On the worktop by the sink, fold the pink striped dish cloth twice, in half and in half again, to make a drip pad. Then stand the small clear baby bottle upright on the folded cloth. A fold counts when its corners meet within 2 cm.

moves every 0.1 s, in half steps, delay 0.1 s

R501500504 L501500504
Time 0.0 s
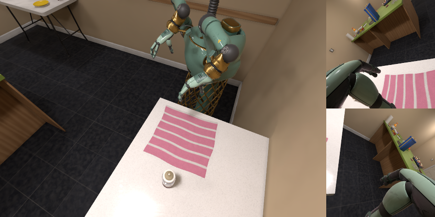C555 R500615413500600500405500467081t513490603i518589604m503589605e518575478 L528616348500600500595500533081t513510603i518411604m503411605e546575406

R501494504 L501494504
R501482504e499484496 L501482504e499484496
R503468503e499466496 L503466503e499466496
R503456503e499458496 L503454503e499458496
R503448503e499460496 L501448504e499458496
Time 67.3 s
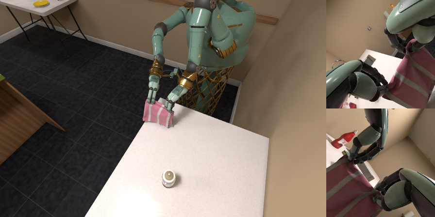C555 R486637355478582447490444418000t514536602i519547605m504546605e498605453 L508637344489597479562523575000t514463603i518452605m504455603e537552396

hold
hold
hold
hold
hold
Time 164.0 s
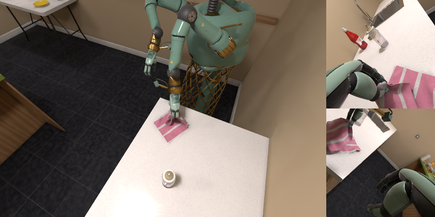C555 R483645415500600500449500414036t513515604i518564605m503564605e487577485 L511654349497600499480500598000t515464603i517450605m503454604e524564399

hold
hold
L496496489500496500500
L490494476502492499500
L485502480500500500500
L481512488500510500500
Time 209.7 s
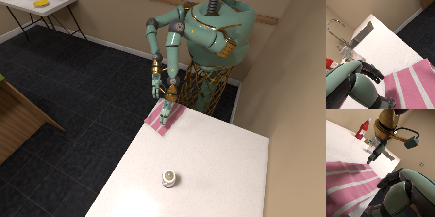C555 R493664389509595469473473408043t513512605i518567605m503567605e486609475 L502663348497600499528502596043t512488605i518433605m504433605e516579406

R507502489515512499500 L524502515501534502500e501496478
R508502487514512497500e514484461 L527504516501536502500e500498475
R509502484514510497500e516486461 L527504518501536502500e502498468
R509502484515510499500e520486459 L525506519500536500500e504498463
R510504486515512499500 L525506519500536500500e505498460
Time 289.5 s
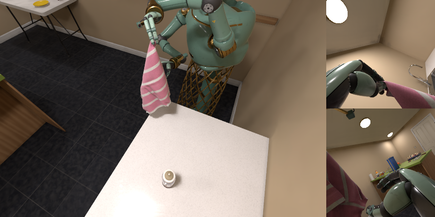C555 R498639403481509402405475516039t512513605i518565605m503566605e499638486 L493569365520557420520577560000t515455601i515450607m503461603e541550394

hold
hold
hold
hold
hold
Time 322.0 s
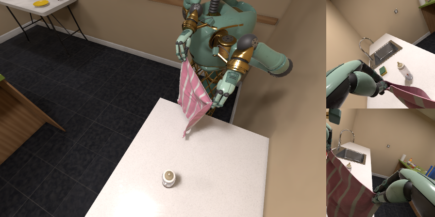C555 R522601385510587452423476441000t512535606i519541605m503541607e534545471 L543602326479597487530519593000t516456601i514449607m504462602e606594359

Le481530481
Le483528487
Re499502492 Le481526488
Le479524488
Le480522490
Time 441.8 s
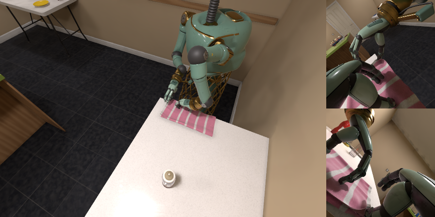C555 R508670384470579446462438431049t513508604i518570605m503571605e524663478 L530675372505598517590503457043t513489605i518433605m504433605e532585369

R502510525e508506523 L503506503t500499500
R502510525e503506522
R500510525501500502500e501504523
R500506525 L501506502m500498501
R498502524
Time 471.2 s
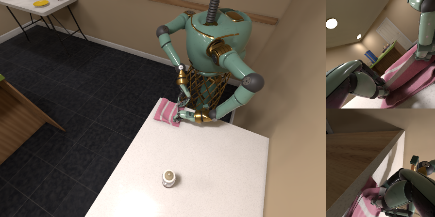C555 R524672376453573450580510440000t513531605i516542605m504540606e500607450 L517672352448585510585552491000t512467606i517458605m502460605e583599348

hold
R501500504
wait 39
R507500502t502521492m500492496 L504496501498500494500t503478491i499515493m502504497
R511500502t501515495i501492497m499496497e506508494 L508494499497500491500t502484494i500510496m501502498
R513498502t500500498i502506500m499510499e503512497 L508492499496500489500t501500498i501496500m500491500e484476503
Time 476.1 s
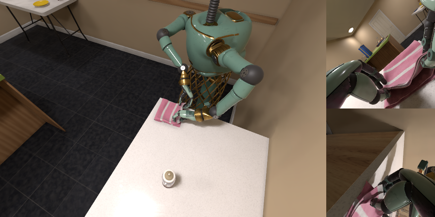C555 R527672375453573450580510440013t513527604i518553605m503552605e501611450 L519670350461592506591540489012t513472604i518447606m504449605e578591350

Rt500482500i500517500m500518500e505508496 L505496502t500519500i500483500m500483500
Lm500486500
Rm500506500
hold
Lt500501500i500499500
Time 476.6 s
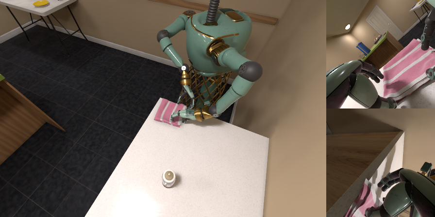C555 R528671374453573450580510440049t513509604i518570605m503570605e501613449 L520670350464593505593536490049t513492605i518430605m504430605e576588351

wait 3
L499500504
hold
L499500504
hold
hold
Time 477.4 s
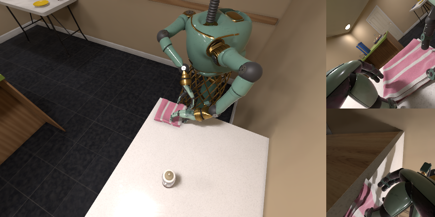C555 R528671374453573450580510440050t513508604i518571605m503571605e501613449 L519670350464593505593536490050t513492605i518430605m504429605e576588351

hold
R501474510e501468497 L502478506t500503500i500496500m500497500e482480508
R498450518e499434503 L502460506t500504500m500496500e468458517
R486444528500502494500e493426515 L498458511499502496500t500508500i500492500m500492500e464454523
R475452538501504485500e483436529 L493466517499502492500e462460524
R464468548500508477500e471456546 L487480524500502487500e465470521
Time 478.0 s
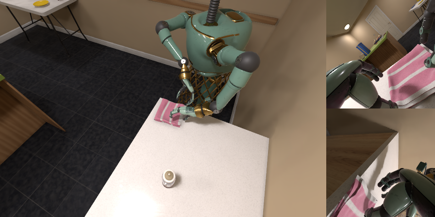C555 R526662378456575451579507440050t513508604i518571605m503571605e499602452 L519663351466594505593534489062t512498605i518423606m503424605e571580354

R454484556498512471500e464476557 L484492529499502485500e472480516
R450490557500512468500e464486561 L483498531499502484500
R452490557500512468500e467492564 L483500531499502484500
R452492557500512468500e469500570 L485500530499502484500
R449498560502512468500 L488502532499502484500
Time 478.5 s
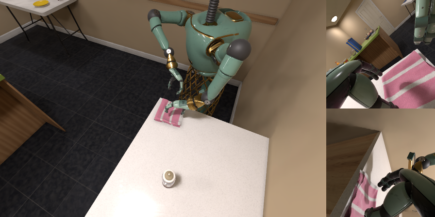C555 R513657392473585454572485432050t513508604i518571605m503571605e489595469 L514661358481598505597520487067t512501605i518421606m503421605e563573360

R445504561500512468500 L487506536499504484500e456492519
R444508564500512468500 L488510540499504485500e441494526
R447510561500510470500 L490516537499502485500e436498530
R454508552500510475500 L492520532498502488500e438506530
R472504531501506485500 L496528520499500492500e443518519
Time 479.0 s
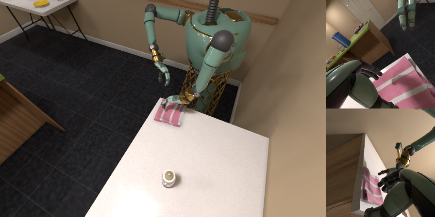C555 R499659409495589455557466425050t513508604i518571605m503571605e484596488 L511664367496600504599505485067t512501605i518421606m503421605e550570367

R491502511 L501534508e451530506
L504524501e470524500
hold
hold
hold
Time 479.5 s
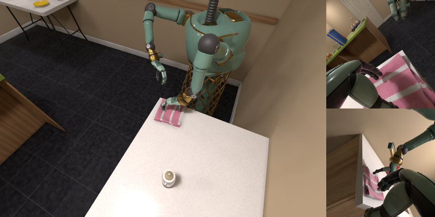C555 R497659411498590456554464424050t513508604i518571605m503571605e484596491 L511670368498600504599502485067t512501605i518421606m503421605e541574369

hold
L499504504
L501510502e482514504
L503512501e477516508
L503510503e480516505
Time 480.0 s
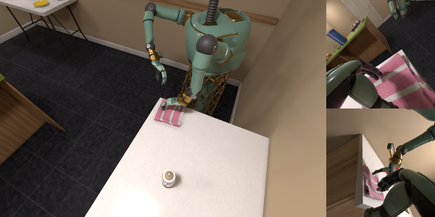C555 R496659411498590456554464424050t513508604i518571605m503571605e484596491 L511671368498600504599502485067t512501605i518421606m503421605e538576370

L501510504e480514505
L501510504e480518505
L503510503e481516506
L503512503e481516506
L501512502e481518506
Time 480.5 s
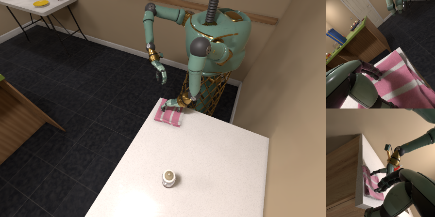C555 R497659411498590456554464424050t513508604i518571605m503571605e484596491 L511674368498600504599502485067t512501605i518421606m503421605e534578371

L501510502e481516506
L503500503e501502497
hold
hold
hold
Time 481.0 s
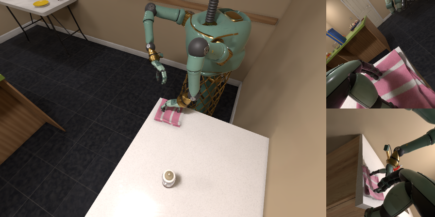C555 R496659411498590456554464424050t513508604i518571605m503571605e484596491 L511675368499600504599502485068t512501604i518421606m503421605e533580372

L501500502
hold
hold
Lm500499500
L502502499
L498502488501502502500t500499500
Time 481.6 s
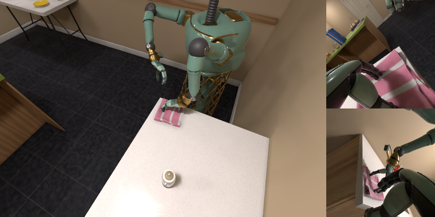C555 R497659411498590456554464424050t513508604i518571605m503571605e484596491 L511675368498600504599502485068t513501605i518421606m504421605e533579372

L494502477500504500500
L493502468498504501500
L492502465498504501500
L492504465500504500500t499499500
L495504466500504500500m499500500
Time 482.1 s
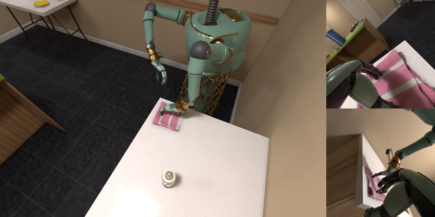C555 R497659411498590456554464424050t513508604i518571605m503571605e484596491 L509675361499600504598502481068t514501604i518421606m504420605e534581369

L495502468
L494504470499502503500t498499500
L496504482
L500504494500502500500
L502504499t497498500
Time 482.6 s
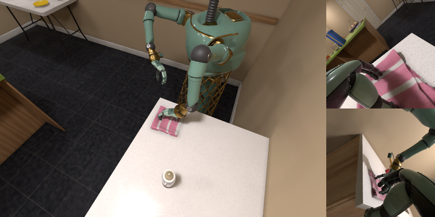C555 R497659411498590456554464424050t513508604i518571605m503571605e484596490 L507675354498600504598503479068t514501604i518421606m503420605e535583367

hold
L502496499t496503500i500495500m500495500
L502476499t496505500m500494500
L504458501501498502500t498505500
L506448498501492504500t501507499i500494499m501493500
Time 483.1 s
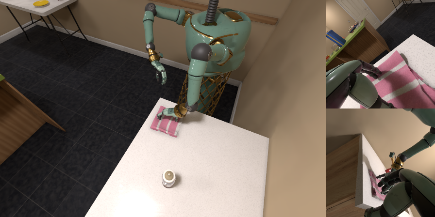C555 R496659410498590456554464424050t513508604i518571605m503571605e484596491 L507670353498600504598503479077t510505604i518416605m503415605e536579368

L506448492504486505500t502505499
L509464482507478508500t502504499
L510480473508470512500m500499500
L510488467509468514500
L510490467511468513500e517506482
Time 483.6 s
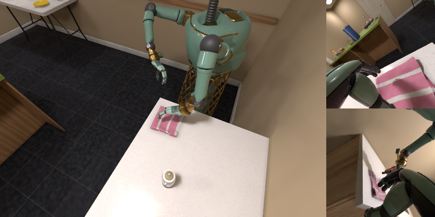C555 R497659411498590456554464424050t513508604i518571605m503571605e484596491 L508662349489599509599511499081t512510603i518411604m504410605e542574368

L509490470511468513500
L509488471509466514500
L511488471509466514500
L511488471509468514500
L509488471509468514500
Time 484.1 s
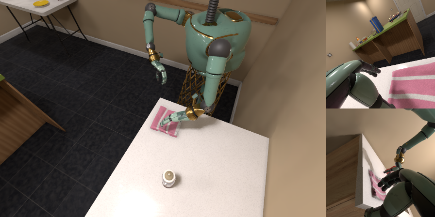C555 R497659411498590456554464424050t513508604i518571605m503571605e484596491 L510658338471595513591523534081t512511603i518411604m504410605e550575362

L509488471509466514500
L509488471511466513500
L509488471511468513500
L509488471509468514500
L509488471509466514500
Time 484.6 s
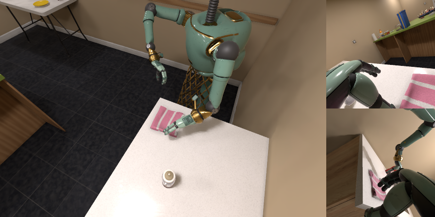C555 R497659411498590456554464424050t513508604i518571605m503571605e484596491 L512656330457590511575528560081t512511603i518411604m504410605e554575360

L509488471509466514500
L509488471510468511500
L510488469511468513500
L510490469509468514500
L509490465509466514500
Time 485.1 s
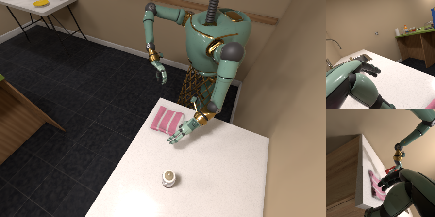C555 R497659411498590456554464424050t513508604i518571605m503571605e484596491 L514652321444583504549529583081t512511603i518411604m504410605e558575359

L509490463509466514500
L510490463509468514500
L510490463510468511500
L510490461510466511500
L509492463509466514500
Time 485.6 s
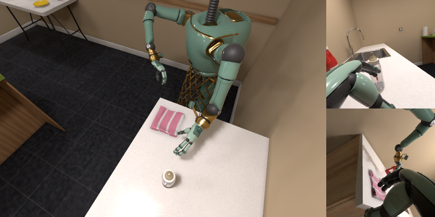C555 R497659411498590456554464424050t513508604i518571605m503571605e484596491 L515650310434575493517524596081t512511603i518411604m504410605e559576358

L509490463509468514500
L510490461509468514500
L510490461509466514500
L510490463511466513500e472508503
L510490463510466511500e434514516
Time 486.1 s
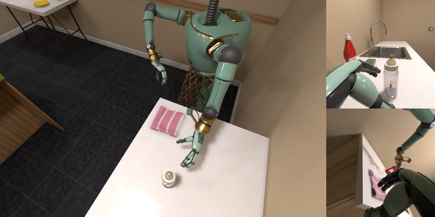C555 R497659411498590456554464424050t513508604i518571605m503571605e484596491 L517647298429567478484514598081t512511603i518411604m504410605e557578358

L509490463508468512500e408524527
L503490467508470512500e416532527
L504492469508472512500e439534519
L506492475505476509500e463526510
L507494483504482505500e479518505
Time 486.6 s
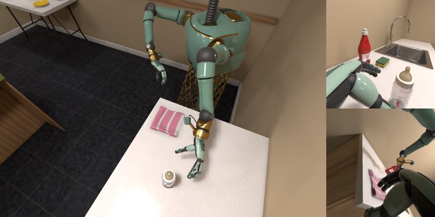C555 R496659411498590456554464424050t513508604i518571605m503571605e484596491 L519645287430562465456502590081t512511603i518411604m504410605e540582363

L506496494e488512502
hold
L501498504498500501500
hold
hold
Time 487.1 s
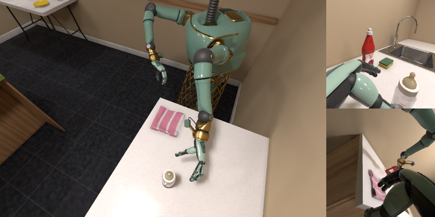C555 R497659411498590456554464424050t513508604i518571605m503571605e484596491 L519645285431561461451500587081t512511603i518411604m504410605e537584364

hold
hold
hold
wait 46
L488510496
L473524488
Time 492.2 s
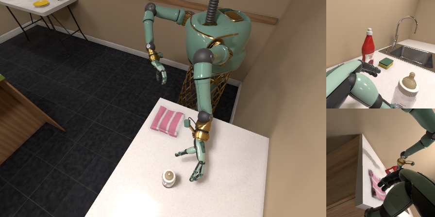C555 R497659411498590456554464424050t513508604i518571605m503571605e484596491 L519645285431561461451500587081t512511603i518411604m504410605e537584364

L465530485
L461532484
L463532483
L466530486
L473524490
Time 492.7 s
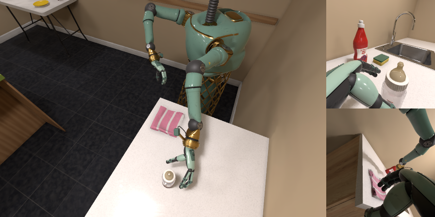C555 R496659411498590456554464424050t513508604i518571605m503571605e484596491 L508654279431561461451500587081t512511603i518411604m504410605e531600363

L478518493
L489508498e499530498
hold
hold
Lt500492501i500507501m500504500
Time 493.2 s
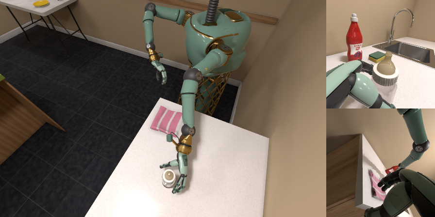C555 R497659411498590456554464424050t513508604i518571605m503571605e484596491 L504657277431561461451500587081t512511603i518411604m504410605e531605362

Lt500491501m500505500
Lt500492501i500507501m500505500
Lt500494500i500505500m500505500
Lt500494500i500505500m500505500
Lt500495500i500504500m500505500
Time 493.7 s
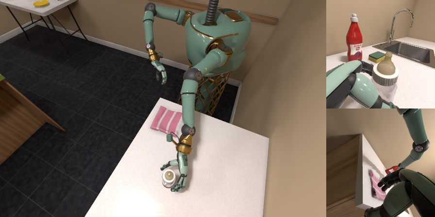C555 R497659411498590456554464424050t513508604i518571605m503571605e484596491 L504657277431561461451500587071t513501604i518420606m504416605e531605362

Lt500494500i500504500m500505500
Lt500494500i500504500m500505500
Lt500495500i500504500m500505500
Lt500495500i500504500m500505500
Lt500496500i500504500m500505500
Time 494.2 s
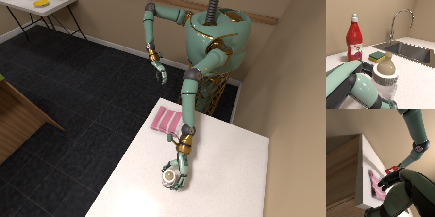C555 R497659411498590456554464424050t513508604i518571605m503571605e484596491 L504657277431561461451500587054t513492604i518427605m504424605e531605362

Lt500496500i500505500m500505500
Lt500496500i500505500m500505500
Lt500501500i500499500m500505500
Lt500497500i500501500m500501500
Lt501490499i500505499m500502499
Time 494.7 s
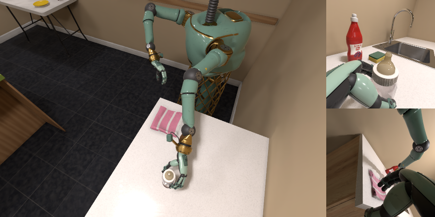C555 R496659411498590456554464424050t513508604i518571605m503571605e484596491 L504657277431561461451500587048t513491604i518430606m504430605e531605362

Lt501483498i500510499m500503499
Lt501483498i500510499m500505499
Lt501483497i500511499m500507499
Li500512499
hold
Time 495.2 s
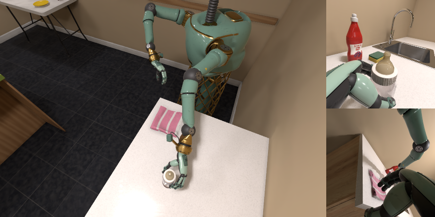C555 R496659411498590456554464424050t513508604i518571605m503571605e484596491 L504657277431561461451500587045t513488604i518431605m504430605e531605362

Li499511499
hold
L502496506
L502476506
L503452508
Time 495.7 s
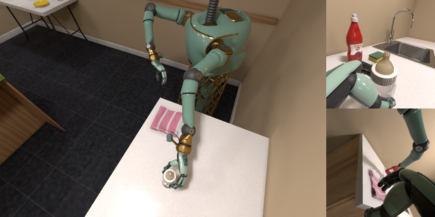C555 R497659411498590456554464424050t513508604i518571605m503571605e484596491 L504657277431561461451500587045t513488604i518432605m504430605e530605362

L504442518500506500500
L504444530500512500500t500488498i500508499m500510499
L505462551500522500500t500488498
L507484570500532500500
L508494578500536500500t500486497i500505499
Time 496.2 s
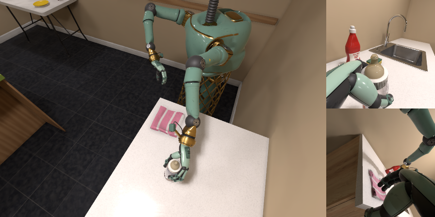C555 R497659411498590456554464424050t513508604i518571605m503571605e484596491 L505645283428561468459500591032t513482604i517441605m503433605e531591366

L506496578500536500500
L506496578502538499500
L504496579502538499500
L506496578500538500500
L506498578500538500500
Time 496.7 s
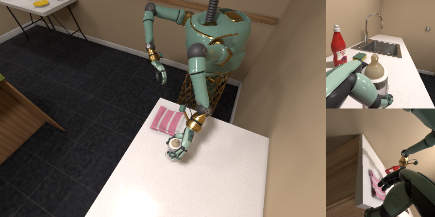C555 R496659411498590456554464424050t513508604i518571605m503571605e484596491 L506643304421562493492500600032t513481604i518441604m503434605e532582370

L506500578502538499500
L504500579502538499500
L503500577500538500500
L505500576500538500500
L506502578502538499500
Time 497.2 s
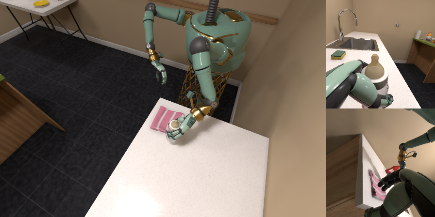C555 R497659411498590456554464424050t513508604i518571605m503571605e484596491 L506643328425562523529501596030t512480603i518441604m504435605e534577372

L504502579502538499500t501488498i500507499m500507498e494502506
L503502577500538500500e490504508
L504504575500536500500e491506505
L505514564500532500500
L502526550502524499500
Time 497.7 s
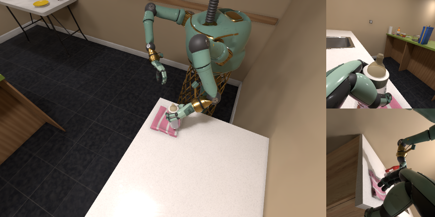C555 R497659411498590456554464424050t513508604i518571605m503571605e484596491 L507643347435562544556500583025t512478603i518443604m503439604e533577374

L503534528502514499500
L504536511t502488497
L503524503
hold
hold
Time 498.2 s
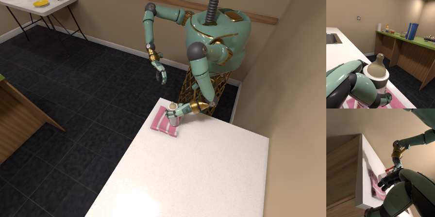C555 R497659411498590456554464424050t513508604i518571605m503571605e484596491 L508651353440561552566500576024t512478603i518443604m503439604e532583370

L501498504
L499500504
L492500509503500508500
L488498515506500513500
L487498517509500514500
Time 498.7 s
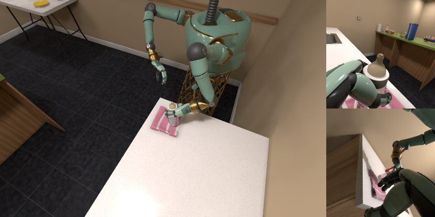C555 R497659411498590456554464424050t513508604i518571605m503571605e484596491 L507651354439560552566501576024t512478603i518443604m503439604e532583370

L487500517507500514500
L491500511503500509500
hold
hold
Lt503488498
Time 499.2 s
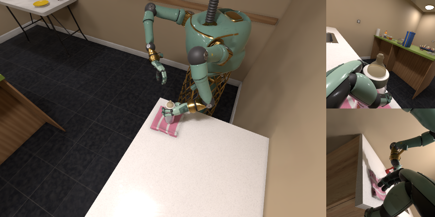C555 R497659411498590456554464424050t513508604i518571605m503571605e484596491 L504651357434551555565503576024t512478603i518443604m503439604e533585368

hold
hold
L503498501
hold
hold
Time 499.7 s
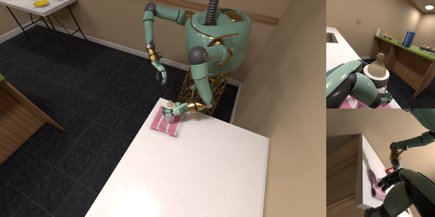C555 R497659411498590456554464424050t513508604i518571605m503571605e484596491 L504651357434551555565503576025t513478604i518443604m503439604e533585368

hold
L503502503
L503504503
L501506502
L501506502
